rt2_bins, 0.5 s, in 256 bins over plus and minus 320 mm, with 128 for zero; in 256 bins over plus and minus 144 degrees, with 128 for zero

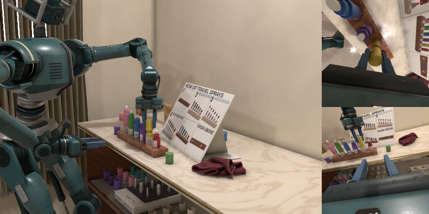R 372 -185 110, 64 77 -8, 77 -64 1, 45. L 474 92 115, 0 -2 -100, 100 6 0, 31. Base. Camera 956 -1338 497, -28 94 -20, 96 29 0

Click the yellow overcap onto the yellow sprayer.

0 128 128 128 128 128 128 150 128 128 120 128 128 128 255 128 128 128
